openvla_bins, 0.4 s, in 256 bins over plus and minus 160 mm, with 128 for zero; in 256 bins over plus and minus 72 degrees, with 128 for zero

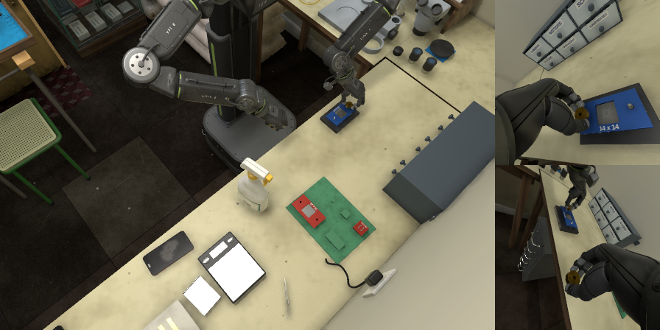R 90 -135 1165, 0 43 90, 100 5 -2, 18, tips 13 22 104, 20 54 105, 5 53 105, -9 36 47, -18 35 43. L 367 -219 1246, 0 43 90, -91 -37 17, 21, tips 12 -22 105, 20 -55 105, 5 -57 106, -8 -34 55, -18 -33 50. Base. Camera 1903, 0 -43 -90

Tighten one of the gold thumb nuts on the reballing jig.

128 128 128 128 128 128 11 128 128 128 128 128 128 128 128 128 128 128 128 128 128 128 128 128 127 128 136 145 11 129 118 126 128 130 127 128 133 126 128 128 127 129 128 127 128 128 128
